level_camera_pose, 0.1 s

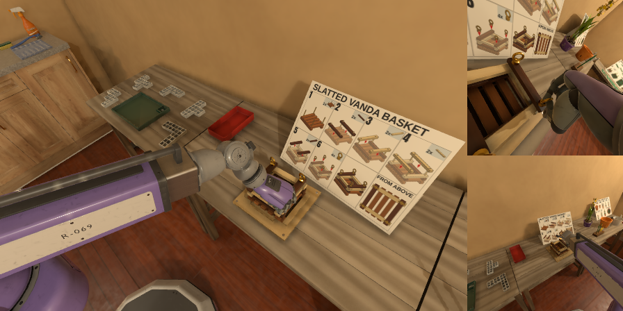R 48 609 357, -1 100 -1, 94 0 -33, 0, tips 11 45 100, 21 49 101, 7 33 71, -8 29 65, -17 31 57. Base. Camera 1485, -10 73 68, 99 14 0
R512652339499600499594500467000t500500500i500500500m500500500r500500500l500500500 B500500500

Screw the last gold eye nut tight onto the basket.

R512652339500600500600500502000r500500499l501500500
